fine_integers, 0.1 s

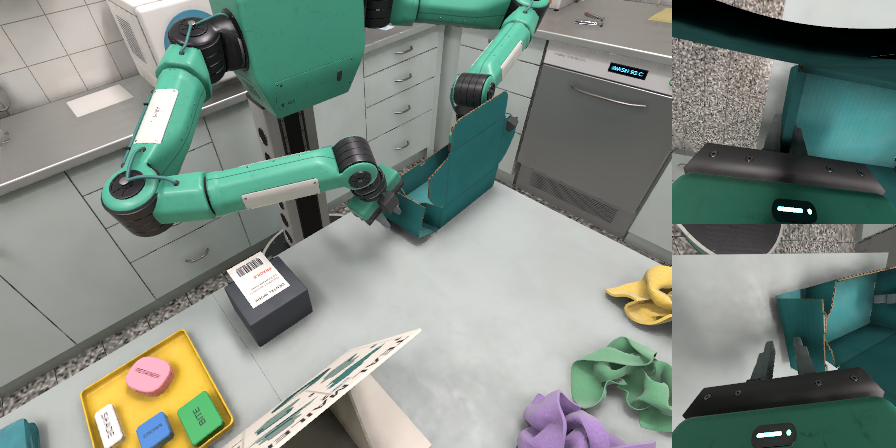R 519 -65 58, -6 43 -90, -11 89 44, 28. L 477 229 22, 9 3 -100, 13 -99 -1, 9. Camera 997 -460 625, -64 35 -68, 55 83 -10
51889,-6523,5831,1886,-30265,-6975,2768,47660,22887,2185,-31119,-1976,-1352,905

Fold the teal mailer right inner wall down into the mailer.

51869,-6097,6130,1960,-30321,-6755,2803,47618,22894,1603,-30953,-1953,-1249,406
